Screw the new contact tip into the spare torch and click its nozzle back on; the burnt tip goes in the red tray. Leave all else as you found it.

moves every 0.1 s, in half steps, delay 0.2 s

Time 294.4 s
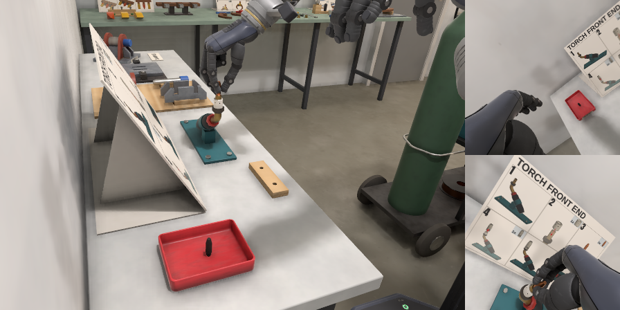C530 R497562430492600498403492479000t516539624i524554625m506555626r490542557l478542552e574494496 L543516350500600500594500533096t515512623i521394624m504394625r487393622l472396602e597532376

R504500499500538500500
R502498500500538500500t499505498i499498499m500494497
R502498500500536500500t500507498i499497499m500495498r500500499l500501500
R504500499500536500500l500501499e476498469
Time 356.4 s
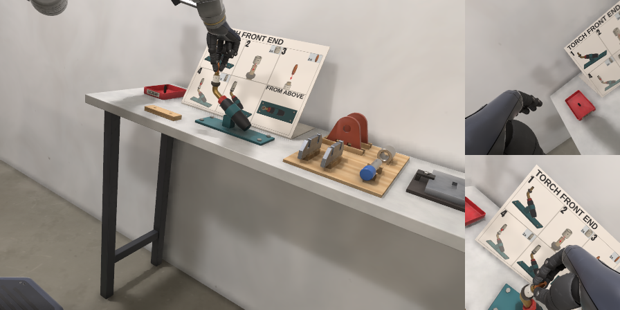C521 R496540520504600507548491587001t514538624i524553625m506556626r490542558l478541553e470471418 L413493558500600500442500419096t515512623i521394624m504394625r487393622l472396602e383509506

R496498500502538501500t502508498i499498500m500492497r500501499
R496496500500536500500l500500499
R496496500500536500500r500501498e504494536
R497496501500538500500t501506498m499493497r500500499
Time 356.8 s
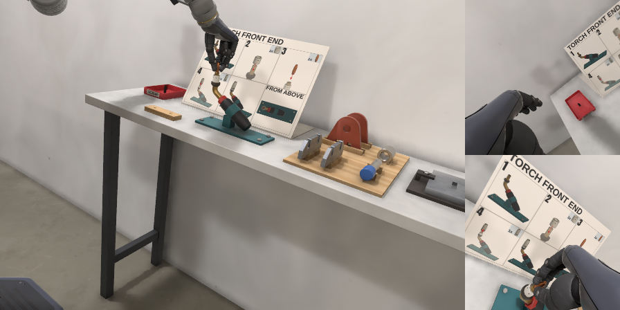C521 R496540520506600506573491568001t514539624i524553625m507556626r490543557l479541552e471471421 L413493558500600500442500419096t515512623i521394624m504394625r487393622l472396602e383509506

R497496501501538498500t501508497
R496496500501536498500t501505498i500499499m499494497
R496496500500536500500r500500501l500500501
R496496500500536500500e500496543
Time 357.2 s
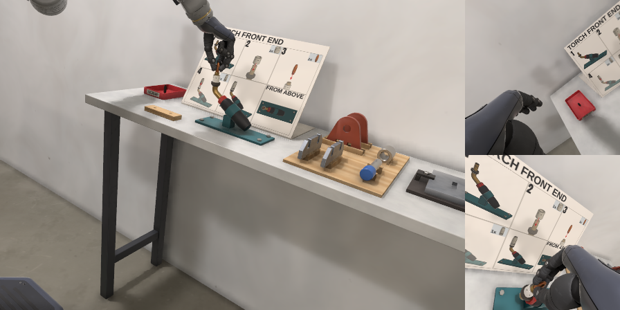C521 R496540520508600505589491545001t514539624i523553625m506556626r490543556l478541551e472470428 L412493558500600500442500419096t515512623i521394624m504394625r487393622l472396602e383509506

R496496500498536499500r500499502
R496496500498536499500
R496496500500536500500
R496496500500536500500
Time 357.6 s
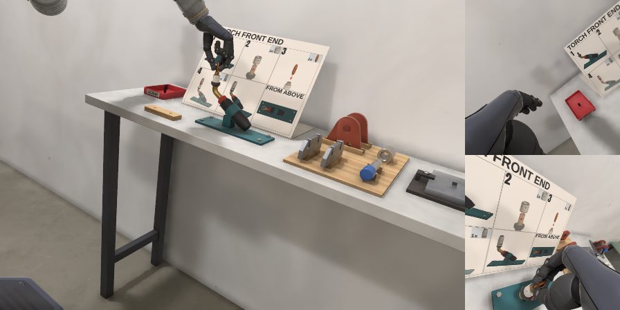C521 R496540520509600502598491519001t515539624i524554625m506556626r490542558l478541552e472470437 L413493558500600500442500419096t515512623i521394624m504394625r487393622l472396602e383509506

R496496500500536500500e495504545
R498498499500536500500
R498498499500536500500
R496496500500536500500
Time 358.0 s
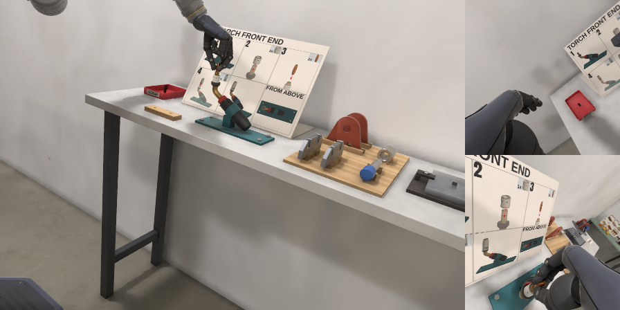C521 R496540520509600500599491495001t515539624i524554625m506555626r490542558l478541552e471471446 L413493558500600500442500419096t515512623i521394624m504394625r487393622l472396602e383509506

R497496501498536499500e488496545
R497496501498536499500t499505499l501500501
R496494500500536500500
R496496498500536500500
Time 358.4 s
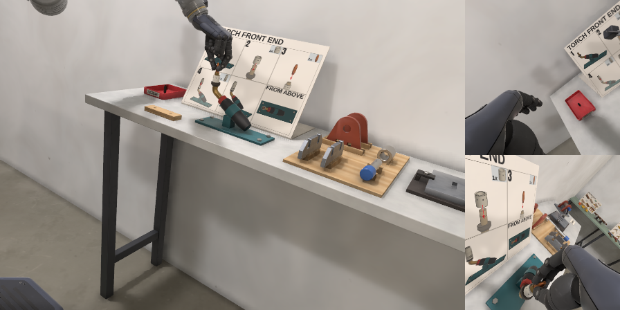C521 R496540521509600497593491465001t515539624i524554625m506555625r490542558l478541552e469472454 L413493558500600500442500419096t515512623i521394624m504394625r487393622l472396602e383509506

R498498499500534500500t501506498i499497499m500496498
R498498499500528500500e488506532
R496496498500520500500
R496496498500510500500
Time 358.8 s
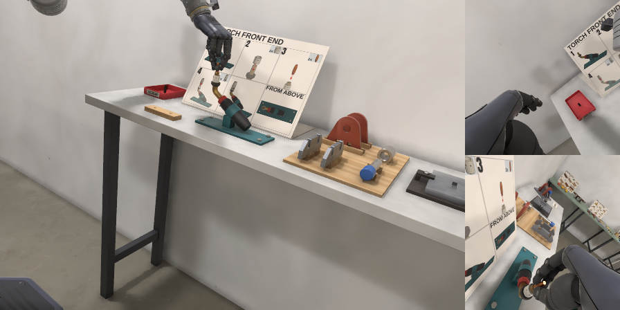C521 R496540521507600495581491442000t515539624i524554625m506555625r490542559l479541553e467475462 L413493558500600500442500419096t515512623i521394624m504394625r487393622l472396602e383509506

hold
hold
hold
Rt501507498
Rt501505498i499498499m500497498
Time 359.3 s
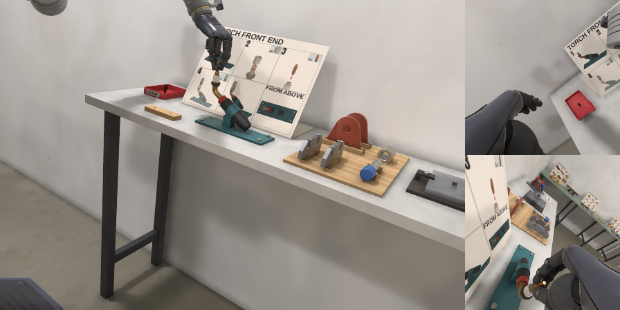C521 R496540521507600495577492436001t515539624i524554625m506555625r490542559l479541553e466475465 L413493558500600500442500419096t515512623i521394624m504394625r487393622l472396602e383509506

Rt500499499i500503500m500502499r500500502l500500502
Rt500493500i501508500m500508500r500497504l501498505
Rt500491500i501510500m500509500r500499506l500499504
Ri500508500
Rr500501503l500500502
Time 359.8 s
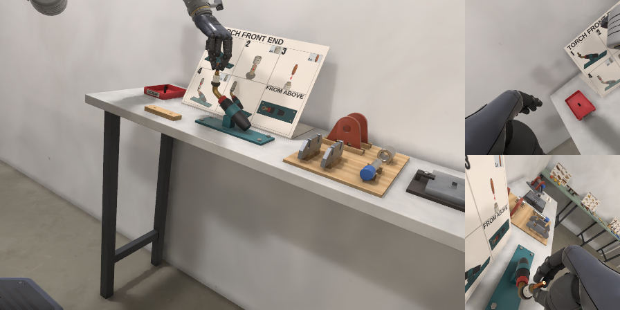C521 R496540521507600494577491436009t515535624i524559625m506559625r490540562l479540556e466475464 L413493558500600500442500419096t515512623i521394624m504394625r487393622l472396602e383509506

Ri499501500r500500502l500499502
hold
hold
hold
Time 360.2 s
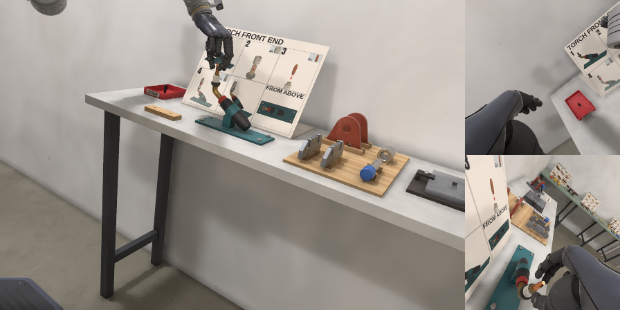C521 R496539521507600495577491436020t515530624i524565625m506564625r490540566l479540559e466475464 L413493558500600500442500419096t515512623i521394624m504394625r487393622l472396602e383509506

R496498498501498498500
R496498500501490498500
R496498500500480500500
R495498497500470500500
R495498497500464500500
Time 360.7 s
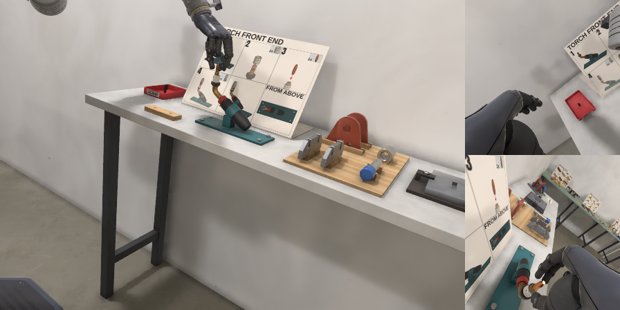C521 R496540521507600495578491438020t515529624i524564625m506564625r490540566l478539559e466475464 L412493558500600500442500419096t515512623i521394624m504394625r487393622l472396602e383509506

R496498498500464500500
R496498498500464500500e508486468
R496498498500464500500
R496498498500464500500
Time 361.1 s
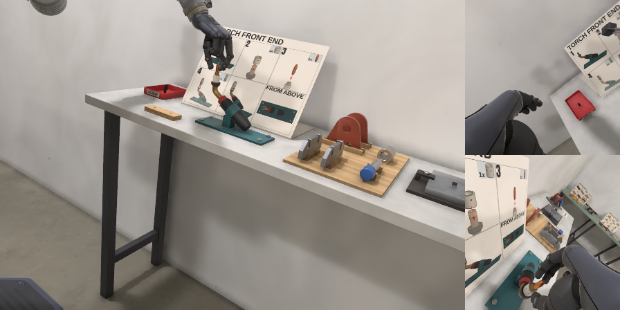C521 R495540521508600496590491457020t515529624i524564625m506564625r490540566l478539559e469473457 L413493558500600500442500419096t515512623i521394624m504394625r487393622l472396602e383509506

R496498498500464500500
R498498499501464498500
R498500499500464500500e503490468
R496498498500464500500
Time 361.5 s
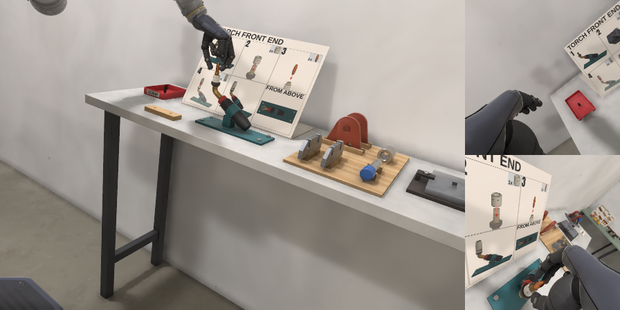C521 R495540520509600498598491484020t515529624i524564625m506564625r490540566l478539559e470470449 L412493558500600500442500419096t515512623i521394624m504394625r487393622l472396602e383509506

R496496498500464500500
R496498498500464500500
R496498498500464500500e506520454
R496498498502464501500
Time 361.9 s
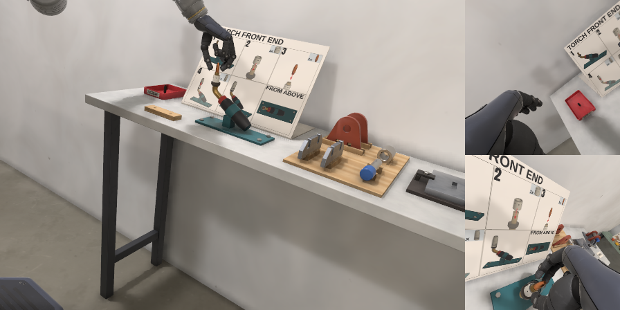C521 R496540520509600501598491515020t515529624i524564625m506564625r490540566l478539559e471468440 L412493558500600500442500419096t515512623i521394624m504394625r487393622l472396602e383509506

R498498499503464499500
R496498498501464498500
R495498497500464500500
R496498498499464502500
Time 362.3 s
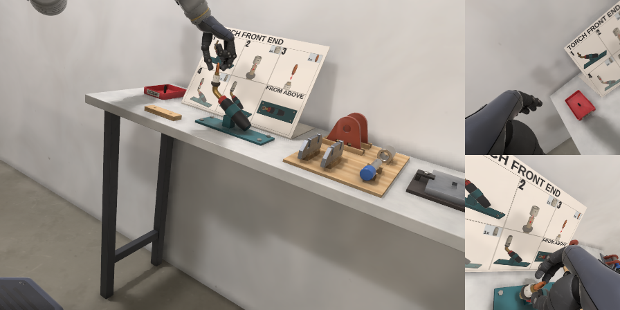C521 R496540520508600504591491541020t515529624i524564625m506564625r490540566l478539559e472471431 L413493558500600500442500419096t515512623i521394624m504394625r487393622l472396602e383509506

R496500498500464500500
R498498499500464500500
R498498499500464500500e496498478
R498498499502464501500
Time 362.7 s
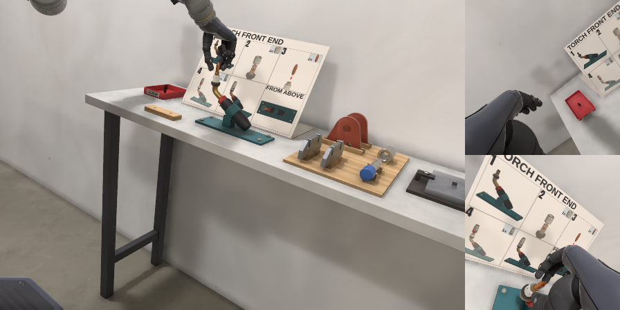C521 R495540520507600505576491565020t515529624i524564625m506564625r490540566l478539559e471472423 L412493558500600500442500419096t515512623i521394624m504394625r487393622l472396602e383509506

R496498498500464500500
R499498497500464500500
R499498497500464500500
R499500497500464500500e500528487
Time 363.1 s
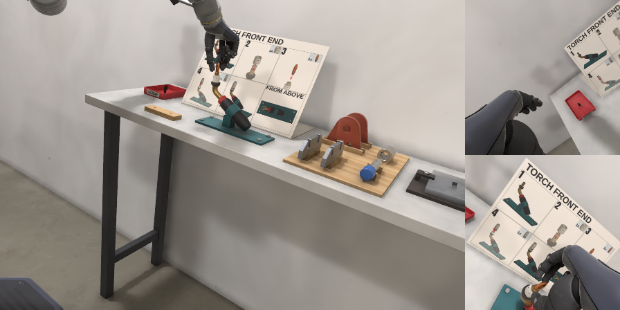C521 R495540520505600507555491583020t515529624i524564625m506564625r490540566l478539559e471473418 L412493558500600500442500419096t515512623i521394624m504394625r487393622l472396602e383509506

R498498499500464500500
R498498499500464500500
R496498498501464498500
R496498498501464498500
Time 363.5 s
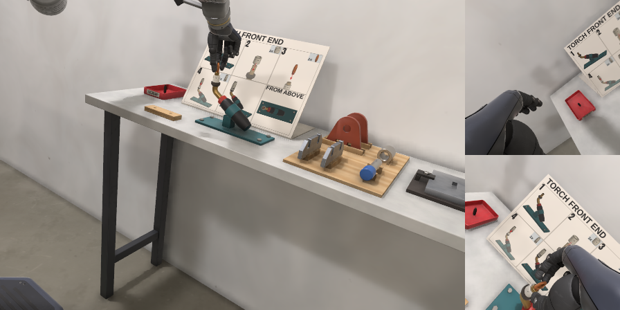C521 R496540520502600508531492595020t515529624i524564625m506564625r490540566l478539559e471479415 L413493558500600500442500419096t515512623i521394624m504394625r487393622l472396602e383509506

R498498499500462500500e504532518
R497500501498462499500
R497500501498464499500
R498498499500464500500
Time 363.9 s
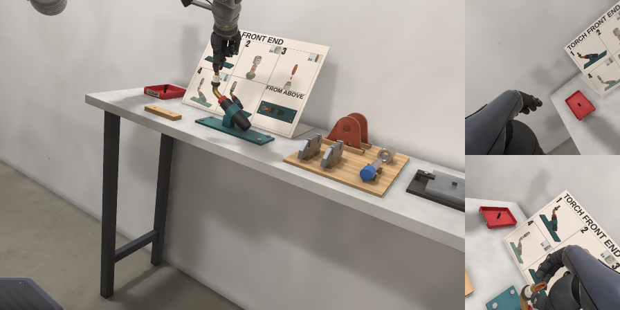C521 R496540520501600509508491599020t515529624i524564625m506564625r490540566l478539559e471487416 L413493558500600500442500419096t515512623i521394624m504394625r487393622l472396602e383509506

R498498499500464500500
R498498499500464500500
R498498499500464500500
R498498499500464500500e506500546
